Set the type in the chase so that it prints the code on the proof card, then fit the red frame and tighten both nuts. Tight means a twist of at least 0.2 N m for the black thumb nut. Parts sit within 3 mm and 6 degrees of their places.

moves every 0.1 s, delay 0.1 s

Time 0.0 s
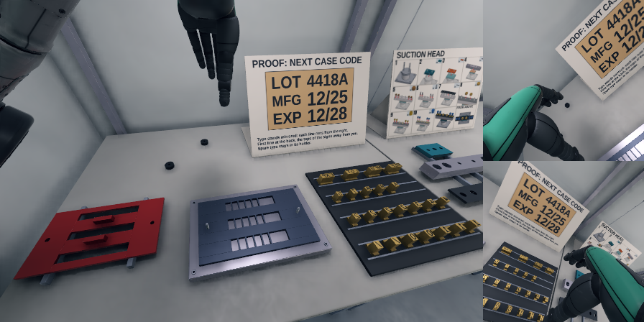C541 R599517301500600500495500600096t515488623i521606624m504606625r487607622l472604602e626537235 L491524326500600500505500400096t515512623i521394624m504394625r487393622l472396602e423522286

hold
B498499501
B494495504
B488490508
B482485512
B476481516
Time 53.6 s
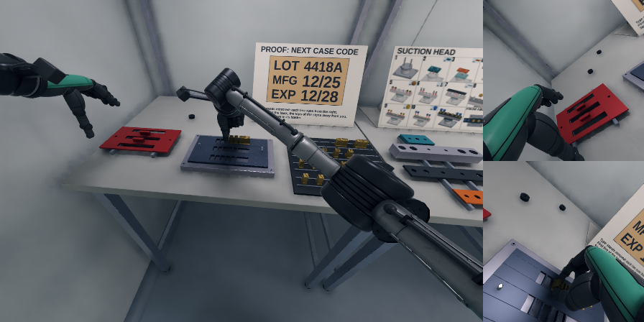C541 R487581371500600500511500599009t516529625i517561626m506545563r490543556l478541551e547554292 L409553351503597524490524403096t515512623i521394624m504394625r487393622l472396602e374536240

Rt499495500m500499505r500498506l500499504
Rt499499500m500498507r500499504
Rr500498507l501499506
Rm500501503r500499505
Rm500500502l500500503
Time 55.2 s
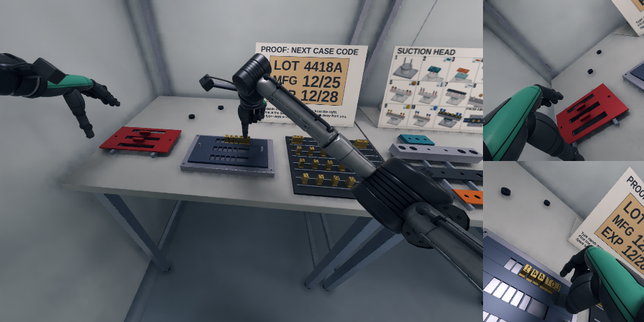C541 R508574368500600501511499599016t515525625i516568626m506544574r490540566l478539559e568557289 L409553351503597524490524403096t515512623i521394624m504394625r487393622l472396602e374536240

R555501490e546505484
R555500489
R555501488
R555501489
R555501490
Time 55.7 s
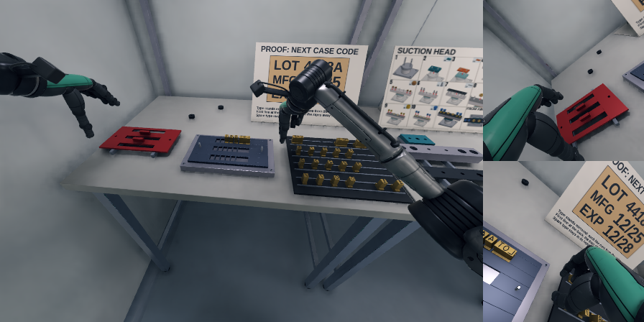C541 R536574362500600501511499599016t515525625i516568626m506544574r490540566l478539559e591560279 L409553350503597524490524403096t515512623i521394624m504394625r487393622l472396602e374536240

R554501490
R551502491
R542503493
R532505494e520494482
R520507496
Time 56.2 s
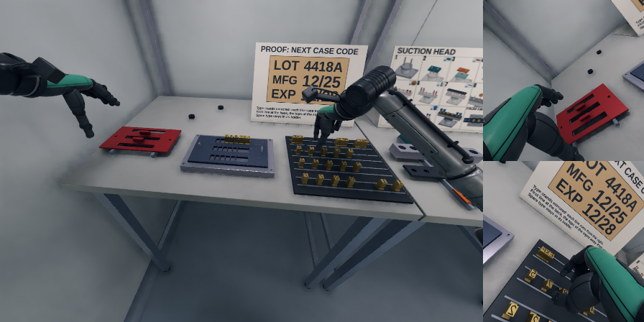C541 R561576358500600500511500599016t515525625i516568626m506544574r490540566l478539559e605559267 L409553350503597524490524403096t515512623i521394624m504394625r487393622l472396602e374536240

R511507498500499499500
R504505499
R501501500500500500500
hold
hold
hold
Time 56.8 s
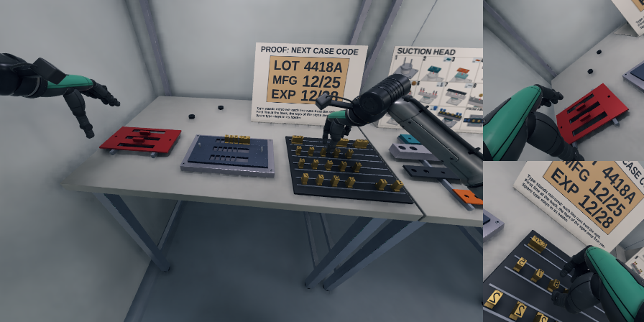C541 R565578357500600500510500599016t515525625i516568626m506544574r490540566l478539559e607559265 L409553351503597524490524403096t515512623i521394624m504394625r487393622l472396602e374536240

hold
hold
R499499500
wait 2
R500500499
hold
R501503501
R501509503500499500500
R501514503
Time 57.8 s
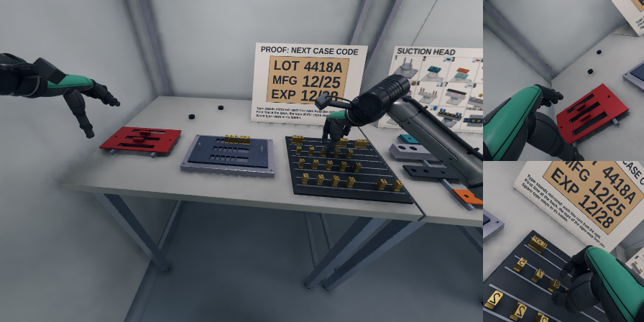C541 R565580358500600500510500600016t515525625i516568626m506544574r490540566l478539559e607559265 L409553351503597524490524403096t515512623i521394624m504394625r487393622l472396602e374536240

R500514502
R500510501
hold
R500501500
hold
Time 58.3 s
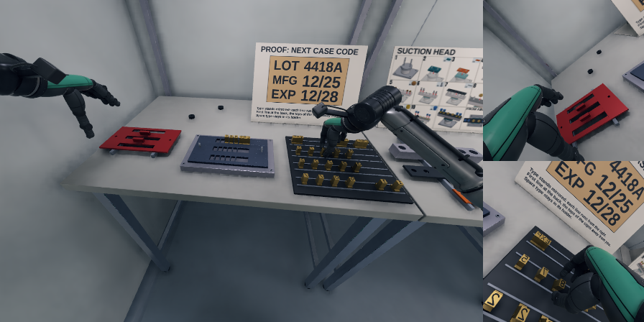C541 R565584358500600500509500600016t515525625i516568626m506544574r490540566l478539559e607560264 L409553351503597524490524403096t515512623i521394624m504394625r487393622l472396602e374536240

hold
Rt500506500i500493500
hold
Rt500506500i500493500
Rt500506500i501492500
Rt500505500i501493500
Rt500506499i501492499
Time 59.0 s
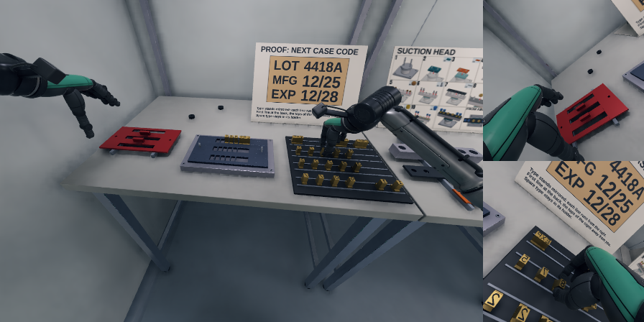C541 R565584358500600500509500600004t515532625i516559627m506544574r490540566l478539559e607560264 L409553351503597524490524403096t515512623i521394624m504394625r487393622l472396602e374536240

Ri500493497
Rt500510496i501489495m500500497r500501498l501500498
Rt501516495i502484494r500500497
Rt502516494m500500497l501500497
R500496500m500500497r500500497
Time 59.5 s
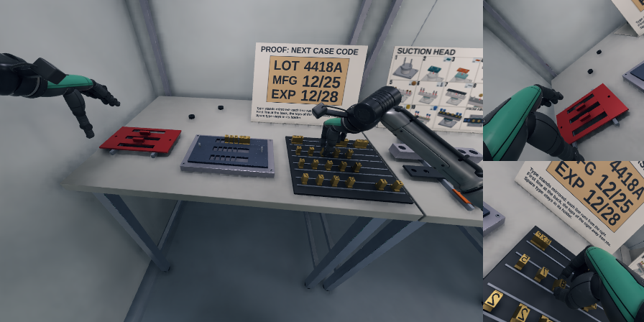C541 R565584358500600500509500600002t515533624i516557626m506544571r490540564l479539557e607560264 L409553351503597524490524403096t515512623i521394624m504394625r487393622l472396602e374536240

R501490500t502515495i503485494m500500497r500500497l500500498
R500481500i503484494m500500497r500500497l500500498
R498471500
R487469501m500500497r500500497l500501498
R471473503
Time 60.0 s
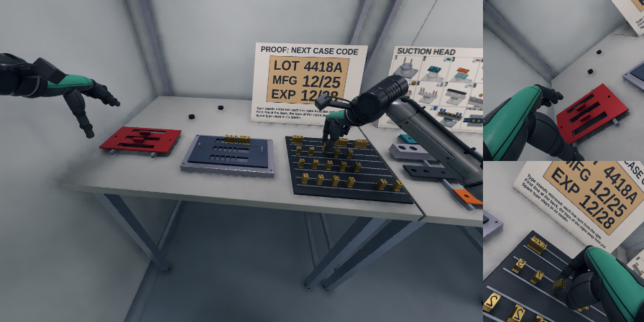C541 R565575359500600500510500600002t515534624i516557626m506544568r490540560l479540554e605558268 L409553351503597524490524403096t515512623i521394624m504394625r487393622l472396602e374536240

R456483506m500500497r500501497l500501498
R448492508
R446498508m500501497l500501498
R446499507r499501499
R446498507500501500500e465495522
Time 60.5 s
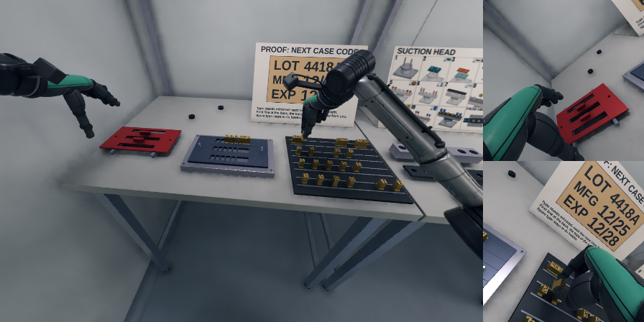C541 R542570362500600500509500600002t515534624i516557626m507545564r491541557l478541552e589558281 L409553351503597524490524403096t515512623i521394624m504394625r487393622l472396602e374536240

R446499508
R446500509r500502499
R446502508
R447502507
R447502507
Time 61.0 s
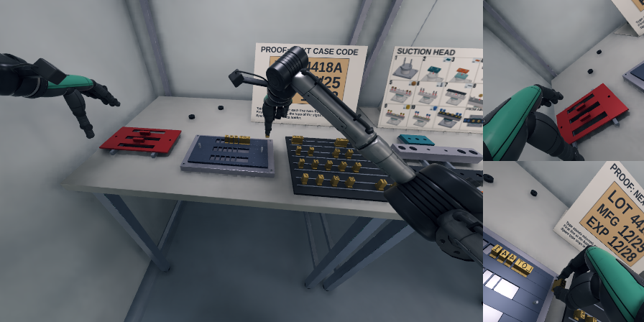C541 R514570366500600499510501599002t515534624i516557626m507545563r490543556l478542551e568555290 L409553351503597524490524403096t515512623i521394624m504394625r487393622l472396602e374536240

R446502508501501500500
R446501509
R450501509
R459501507
R473506504t503514496
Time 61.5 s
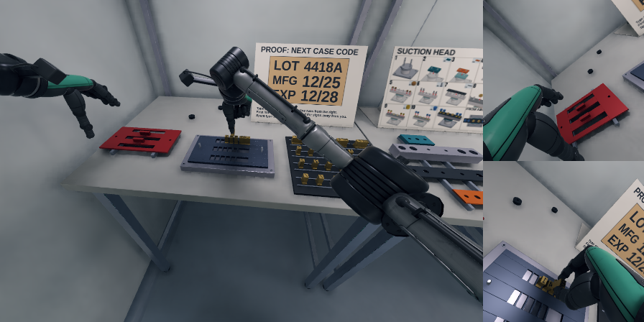C541 R487571370501600499511501599002t515534624i516557626m507545563r490543556l478542551e545548293 L409553351503597524490524403096t515512623i521394624m504394625r487393622l472396602e375536240

R488513502e492500499
R498516501
R502512501
R501506500
hold
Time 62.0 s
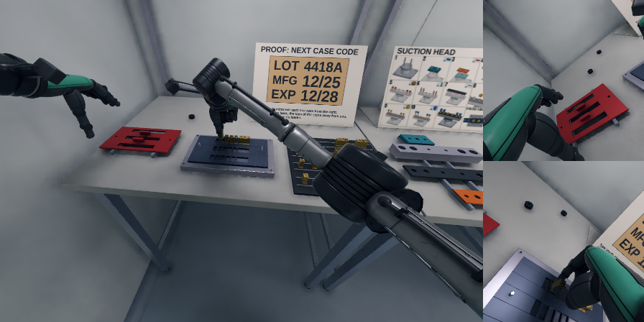C541 R482577371500600500511500599003t516533624i516557626m507545563r490543556l478542551e543549292 L409553351503597524490524403096t515512623i521394624m504394625r487393622l472396602e374536240

hold
hold
R501501500
R502502500
R501504499
